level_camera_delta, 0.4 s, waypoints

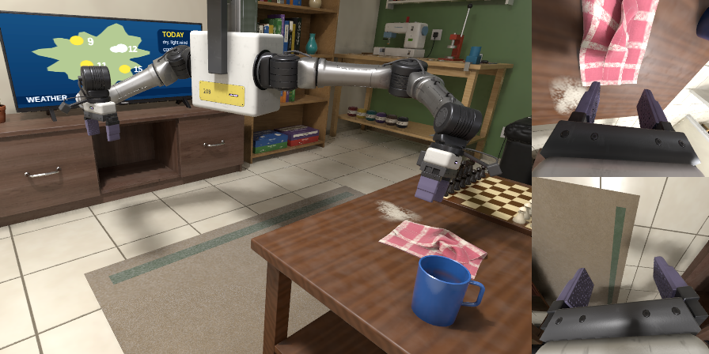R -510 308 1095, 0 100 0, -84 0 54, 94. L 392 322 734, -22 96 -18, -68 -28 -68, 59. Camera 437, 2 37 93, 100 -4 0

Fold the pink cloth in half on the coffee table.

R500500500500500500500 L540518478476510526484
